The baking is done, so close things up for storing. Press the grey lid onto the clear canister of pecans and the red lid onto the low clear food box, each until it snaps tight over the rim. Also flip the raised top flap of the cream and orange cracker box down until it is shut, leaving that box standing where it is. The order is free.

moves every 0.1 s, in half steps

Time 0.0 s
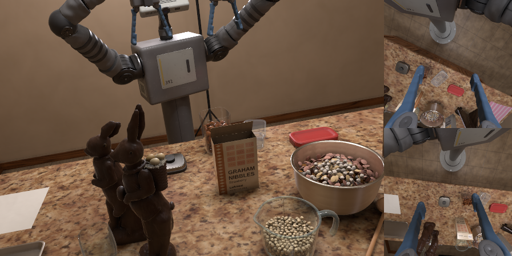C525 R453551570499600500591501541124e378525559 L523560602500600499592500540124e583530649

hold
L509512492500496500500
L522528478500488500500
L540550461500478500500
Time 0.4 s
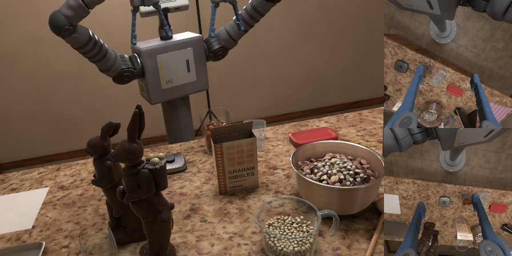C525 R453551570499600500591501541124e378525559 L525563600500600499590500543124e584531649

L557566443500468500500
L566580433500464500500
L570586426500460500500
L573590425500460500500
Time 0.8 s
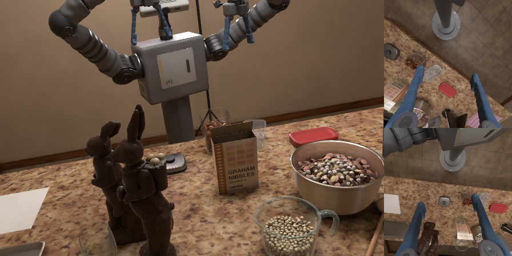C525 R453551570499600500591501541124e378525559 L536576589500600500579500561124e589539646

L574592423498460499500
L576592424498460499500
L577592424499460497500
L577590424499460497500
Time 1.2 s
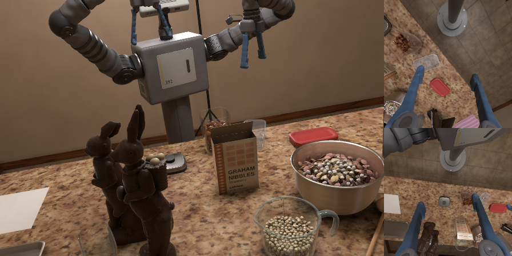C525 R453551570499600500591501541124e378525559 L548591577500600500563500578124e593548643

L577592424499460497500
L577592424498460499500
L577592424498460499500
L577590424498460499500
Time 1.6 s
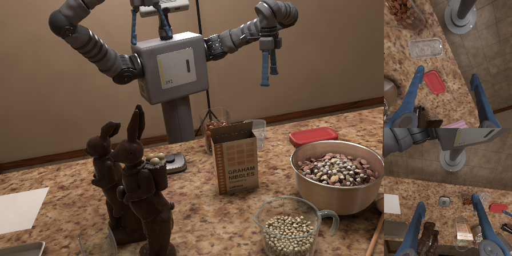C525 R453551570499600500591501541124e378525559 L561606564500600500543500590124e596556639

L576588424498460499500
L576586422498460499500
L577586420499460497500
L577588418499460497500
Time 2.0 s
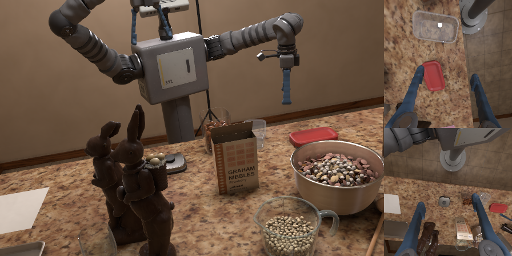C525 R453551570499600500591501541124e378525559 L574621551500600501521499598124e596564632

L579588421497460497500
L578586422496460499500
L574584428496462499500
L563574436498466499500
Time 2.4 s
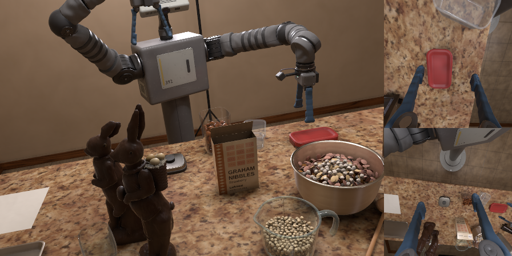C525 R453551570499600500591501541124e378525559 L587635539500600501499499600124e593572623

L549562447499474497500
L533540463499482497500
hold
L507506492
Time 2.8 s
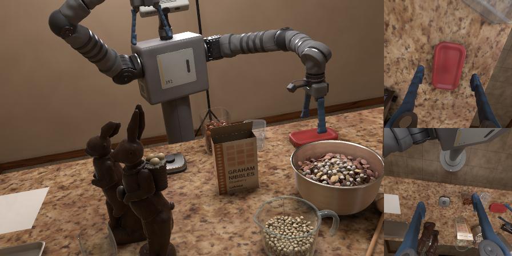C525 R453551570499600500591501541124e378525559 L593642533501600501488499599124e589577616

hold
hold
hold
L500502500
L500518500
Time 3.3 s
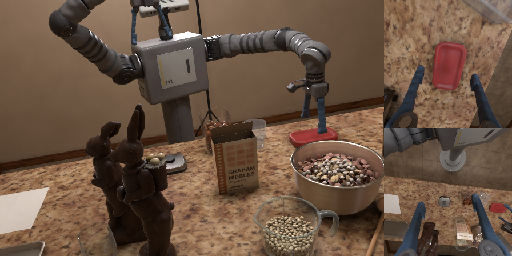C525 R453551570499600500591501541124e378525559 L593642533501600500488500599124e589577617

L500538500
L500556500e506538502
L500562500
L500558500
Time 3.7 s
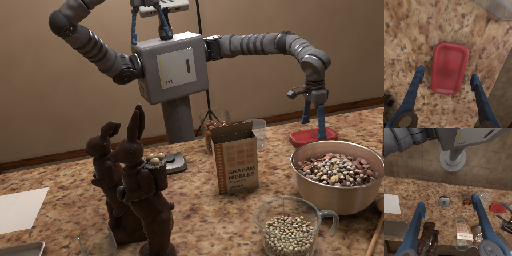C525 R453551570499600500591501541124e378525559 L593650533501600500488500599124e590582617

L500550500
L500536500
L500522500
hold
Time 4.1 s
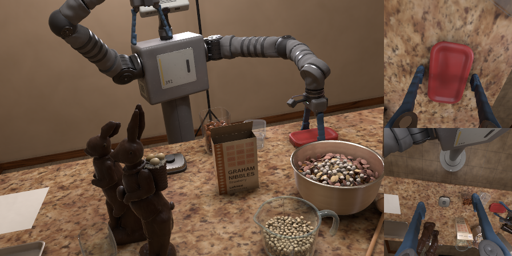C525 R453551570499600500591501541124e378525559 L593656533501600500488500599124e590586616

hold
hold
L499500502500500500460
L499500502500500500460
L500500500500500500460
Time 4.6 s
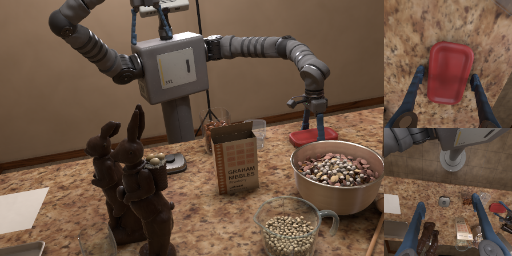C525 R453551570499600500591501541124e378525559 L592657533501600500488500599124e590586617

hold
hold
L500500500500500500460
L500500500500500500490
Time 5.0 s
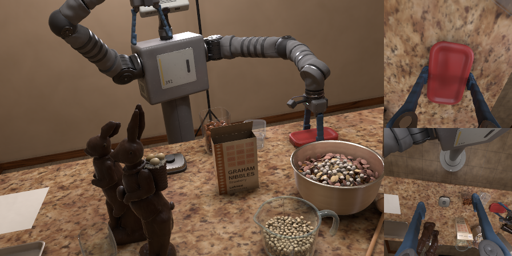C525 R453551570499600500591501541124e378525559 L593657533501600500488500599098e590586617

L500500500500500500490
L500500500500500500490
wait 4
L493474502498496499500
L484450505498488499500
L465434510496476501500
L451438514496464501500
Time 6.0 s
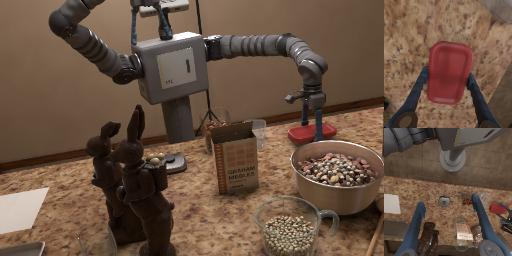C525 R453551570499600500591501541124e378525559 L590651534501600499483501598098e591583618

L438446515494456500500
L434450516494452500500
L432454516494452500500
L432458516494452500500
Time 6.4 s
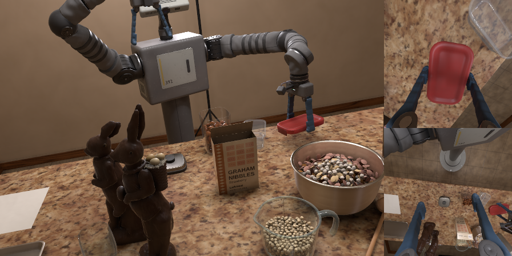C525 R453551570499600500591501541124e378525559 L580642536503600495458505590098e593580622

L427464516494450500500
L425468516494450500500
L423476517493450502500
L422482519494452500500
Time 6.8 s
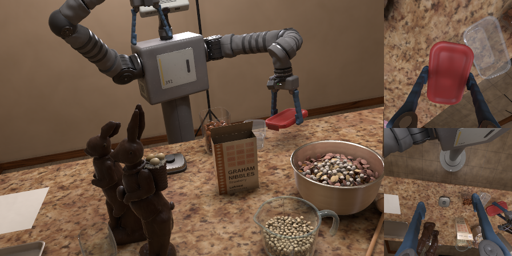C525 R453551570499600500591501541124e378525559 L568636539505600492434509574098e593579623

L420490520494452500500
L418494519492452499500e492516485
L418498519494450500500
L420500520494450500500
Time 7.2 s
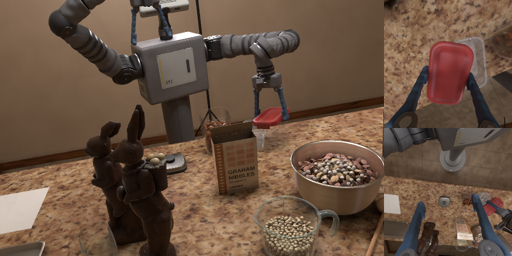C525 R453551570499600500591501541124e378525559 L555635542508599489416512553098e592581620

L420500520494452500500
L422500519494456500500
L434500516494462500500
L448500512496470501500
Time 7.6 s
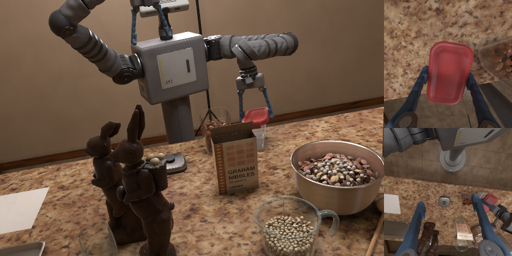C525 R453551570499600500591501541124e378525559 L542635545511599488405514528098e589582616

L468500506
hold
hold
hold
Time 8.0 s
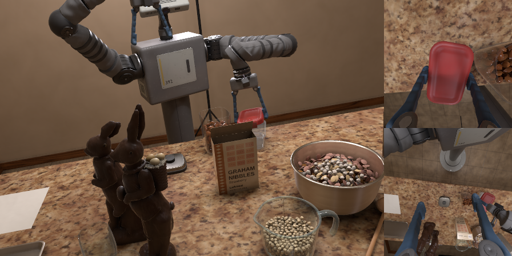C525 R453551570499600500591501541124e378525559 L538635546512599488403514521098e588583614

L503516499499500502500
L503532497501498503500
L503540497
L501536496499500502500
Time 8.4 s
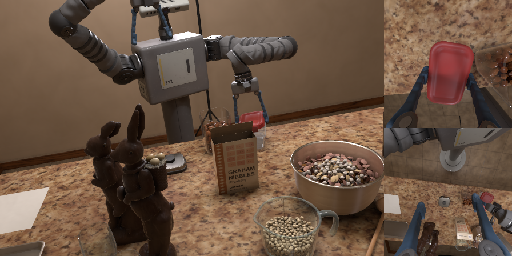C525 R453551570499600500591501541124e378525559 L538640546511599489403513520098e588585614

L501522492
L500512487500500500500
L498508487504500499500
L497510491511498497500
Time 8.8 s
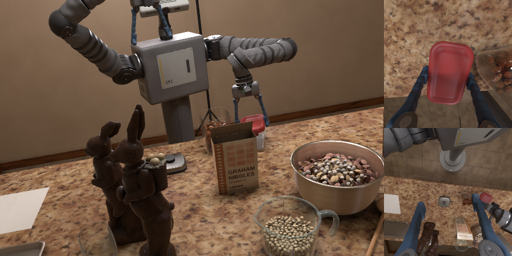C525 R453551570499600500591501541124e378525559 L538642544510599490403512520098e587587613

L499512496516500497500
L501512496516498497500
L508508496511500497500
L514506496
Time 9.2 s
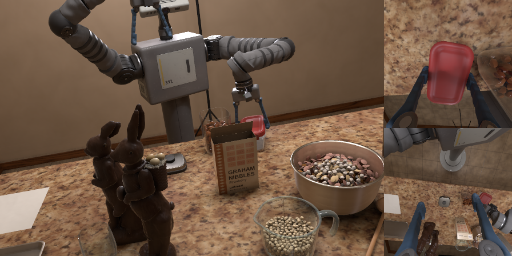C525 R453551570499600500591501541124e378525559 L539644543512599498403512521098e584586609

L514504496502500507500
L509508499503500516500
L504512499504500520500
L502518501505500523500
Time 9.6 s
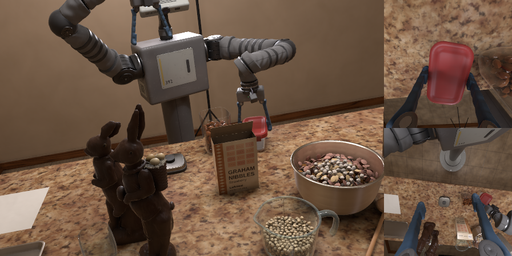C525 R453551570499600500591501541124e378525559 L540645543504600500402504521098e586588611

L502526501
L500532500
L502530501
hold
hold
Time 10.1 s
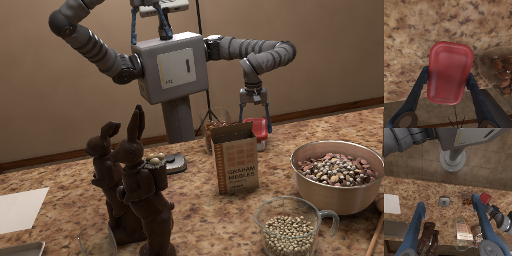C525 R453551570499600500591501541124e378525559 L540647543499600501402499521098e586590612

hold
L502514501
L502500501
L502488501
L502478501
L500476500
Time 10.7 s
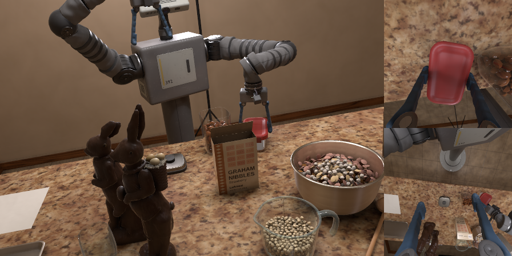C525 R453551570499600500591501541124e378525559 L540646543499600501402499521098e587589612

hold
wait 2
L500498500
hold
L500504500e500512500
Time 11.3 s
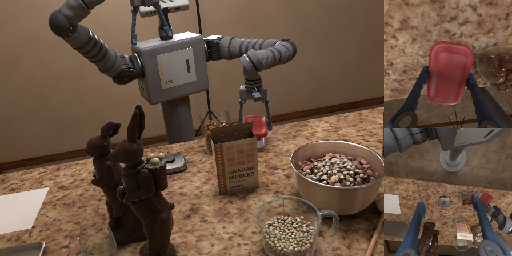C525 R453551570499600500591501541124e378525559 L540644543499600501402499521098e587588612

L500516500
L498522499500500500526
L498518499
hold
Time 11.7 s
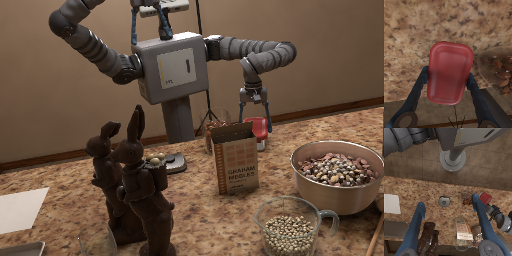C525 R453551570499600500591501541124e378525559 L540646543499600501402499521098e586591612

hold
hold
hold
hold
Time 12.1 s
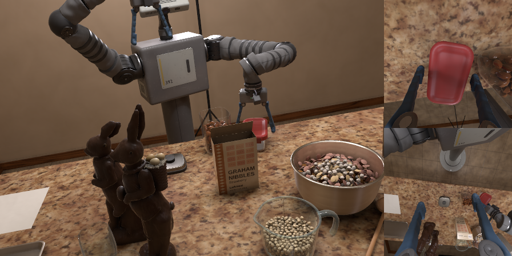C525 R453551570499600500591501541124e378525559 L540647543499600501402499521124e586591612

hold
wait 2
R501516490500510500500e494504498 L500472500
R502534480500520500500e489510494 L503442503
R502556467500534500500e487524483 L518416523
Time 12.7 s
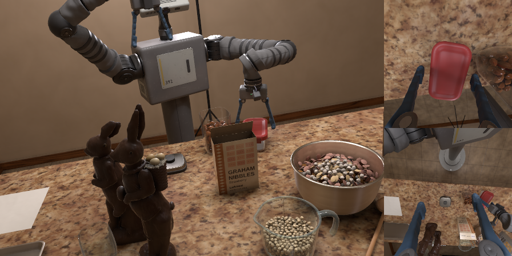C525 R454554568499600500594501535124e378526559 L540641543499600501402499521124e586589612

R502568461500542500500 L537410548
R504578455500546500500 L557414576
R505580451500548500500 L567422591
R504582451500550500500 L571428603
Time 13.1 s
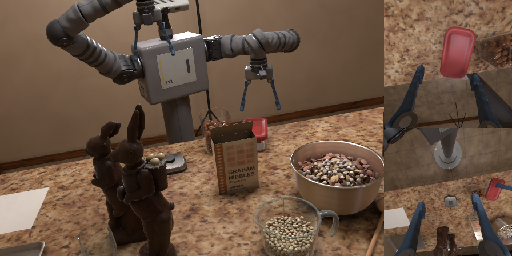C525 R454567560499600500600501509124e376532554 L549627555499600500402499521124e593580622

R504582449500550500500 L571430605503500499500
R504582449500550500500 L569430603
R504582449498548499500 L563432596
R504582449498550499500 L553444583503500499500
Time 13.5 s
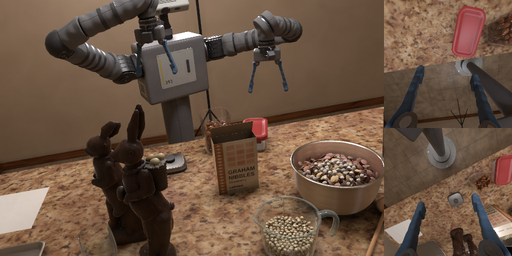C525 R455581551499600501598501480124e374541548 L560616572500600500402500521124e601574639

R502582448498550499500 L540460566
R502582448500550500500 L522478541
R504582451500548500500 L510490520
R505582451500548500500 L504496506
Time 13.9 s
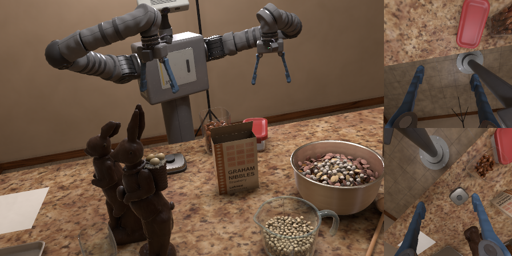C525 R456595542499600501588501453124e373549543 L564612579500600501402500521124e603571648

R505582451498548499500
R504580451498550499500
R503578453498550499500
R503578453500550500500
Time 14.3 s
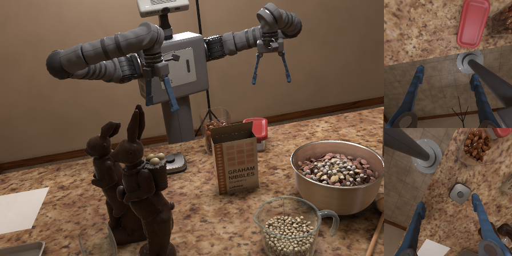C525 R456608534499600501571501430124e373557540 L564612579500600501402500521124e603571648

R503580453500550500500
R503582453500550500500
R504582451498548499500
R505582451498548499500
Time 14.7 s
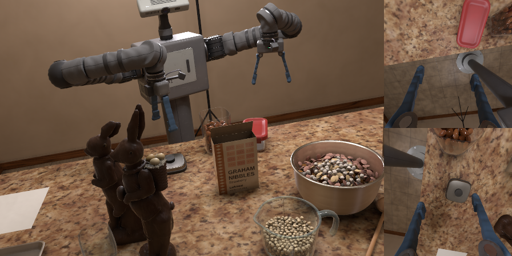C525 R457622526499600501548502413124e374565537 L564612579500600501402500521124e603571648

R505582451498548499500
R507580452498548499500
R505574453498546499500
R504562461498538499500
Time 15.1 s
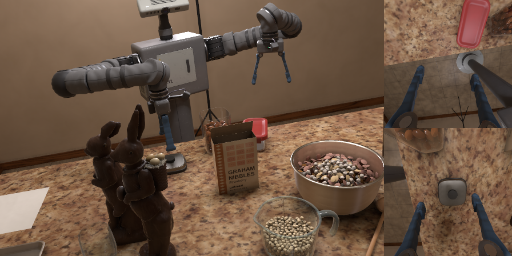C525 R457635517500600501523501403124e375573535 L564612579500600501402500521124e603571648

R502546469498530499500
R500528481
hold
hold
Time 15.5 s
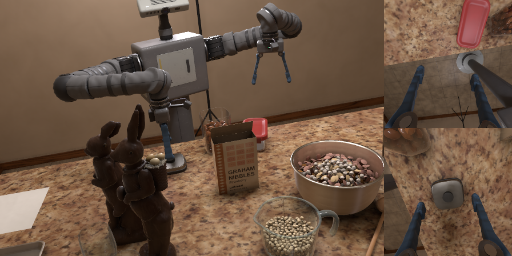C525 R457639514500600501513501401124e376577534 L564612579500600501402500521124e603571648

R500500500
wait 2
R500520500
R499540502
R497558501
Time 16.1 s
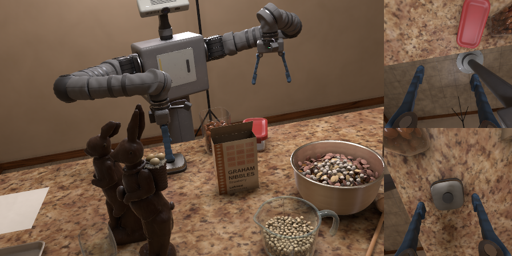C525 R457642514500600501513501401124e376578534 L564612579500600501402500521124e603571648

R498562499
R500558500
R500550500
R500534500
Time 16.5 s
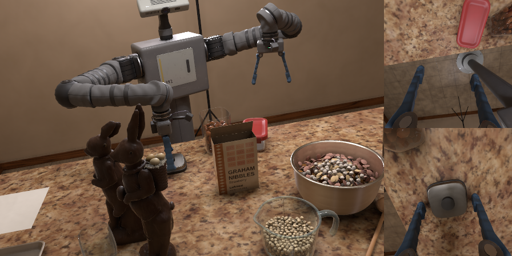C525 R457652514500600501513501401124e376583533 L564612579500600501402500521124e603571648

hold
R500506500
R500502500
R500502500500500500460
R500502500500500500460
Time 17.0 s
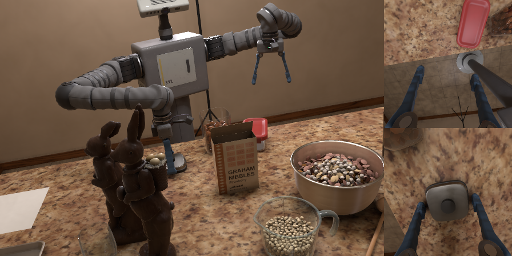C525 R457654514500600501513501401124e375584533 L564612579500600501402500521124e603571648

R500500500500500500460
R500500500
R500500500500500500460
R500500500500500500460
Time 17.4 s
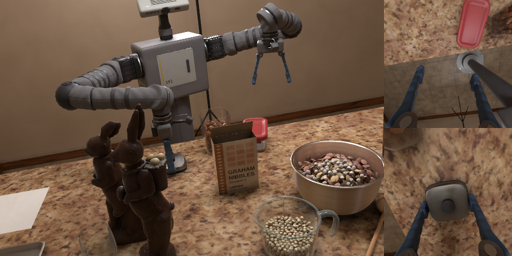C525 R457654514500600501513501401106e375584533 L564612579500600501402500521124e603571648

R500500500500500500490
R500500500500500500490
R500500500500500500490
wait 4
R504474501
R507444504500498500500
R518408508
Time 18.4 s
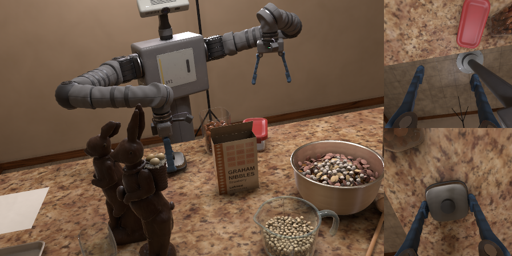C525 R458651514500600501513501401105e376583533 L564612578500600501402500521124e603571648

R527386513500496500500
R535372516
R538368519502496501500
R547372524500496500500
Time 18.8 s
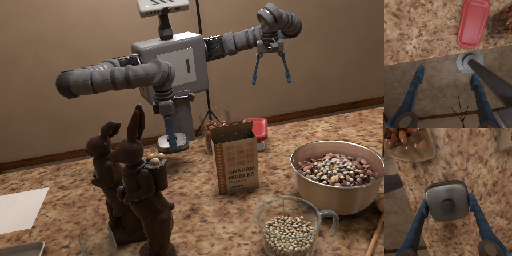C525 R463631517500600500515500401105e380572533 L564612579500600501402500521124e603571648

R558380529500496500500
R575402539500494500500
R592424547
R608456554500494500500
